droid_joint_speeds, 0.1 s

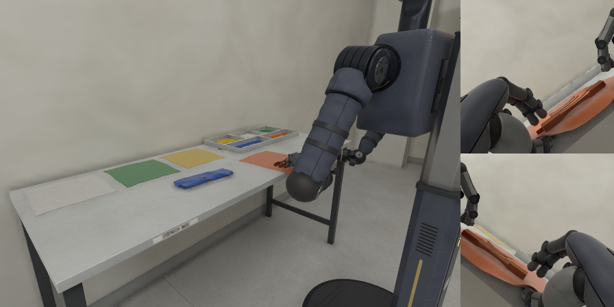R joints 48 52 -116 100 -90 -61 146, 452 -138 820, 68 46 -57, 48 32 82, 23, tips 15 27 124, 24 65 125, 6 65 126, -10 41 66, -21 39 59. L joints 6 29 -70 103 -86 -54 107, 428 21 820, 79 -22 -58, -55 16 -82, 22, tips 15 -27 124, 24 -65 126, 6 -62 126, -10 -41 66, -21 -39 60. Torso joints 731. Base. Camera -277 908 1211, 76 -58 -29, -61 -80 0

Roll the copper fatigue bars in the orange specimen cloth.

[0.00, 0.00, 0.00, 0.00, 0.00, 0.00, 0.00, 0.85, 0.000, 0.011, 0.000, -0.005, -0.017, 0.000, 0.000, -0.015, 0.000, 0.000, 0.000, 0.000, 0.000, 0.000, 0.000, 0.00, 0.00, 0.00, 0.00, 0.00, 0.00, 0.00, 0.87, 0.000, -0.016, 0.000, 0.000, 0.020, 0.000, 0.000, 0.018, 0.000, 0.000, 0.000, 0.000, 0.000, 0.000, 0.000, 0.000, 0.000, 0.000, 0.00]
